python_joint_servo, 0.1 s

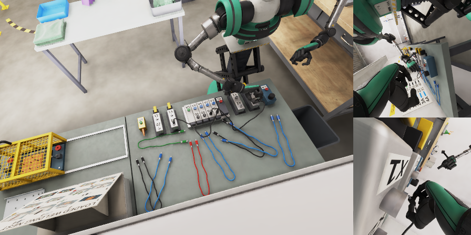R joints 17 66 -43 119 -58 17 26, 455 -110 85, 88 36 -31, -40 91 -8, 2, tips 18 34 106, 18 58 108, 6 46 62, -10 43 55, -22 42 50. L joints 38 108 -66 142 5 26 -17, 332 171 167, 80 -43 -42, 47 88 0, 12, tips 17 -28 106, 17 -66 108, 6 -44 74, -10 -40 66, -21 -39 59. Torso joints 280. Base. Camera 876 -654 992, -46 3 -89, 25 96 -9
right.servo_j([0.296, 1.145, -0.744, 2.082, -1.015, 0.295, 0.446])
right.gripper.move(0.002)
right.move_thumb(0.018, 0.034, 0.106)
right.move_index(0.018, 0.058, 0.108)
right.move_middle(0.006, 0.046, 0.062)
right.move_ring(-0.010, 0.043, 0.055)
right.move_little(-0.022, 0.042, 0.050)
left.servo_j([0.657, 1.892, -1.159, 2.480, 0.083, 0.453, -0.301])
left.gripper.move(0.012)
left.move_thumb(0.017, -0.028, 0.106)
left.move_index(0.017, -0.066, 0.108)
left.move_middle(0.006, -0.044, 0.074)
left.move_ring(-0.010, -0.040, 0.066)
left.move_little(-0.021, -0.039, 0.059)
torso.move(0.280)
base.move(0.000, 0.000, 0.000)

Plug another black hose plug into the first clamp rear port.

right.servo_j([0.296, 1.147, -0.743, 2.084, -1.015, 0.294, 0.446])
right.gripper.move(0.000)
right.move_thumb(0.018, 0.042, 0.103)
right.move_index(0.020, 0.050, 0.104)
right.move_ring(-0.010, 0.043, 0.056)
left.move_index(0.018, -0.066, 0.108)
left.move_middle(0.006, -0.043, 0.074)
left.move_ring(-0.010, -0.041, 0.065)
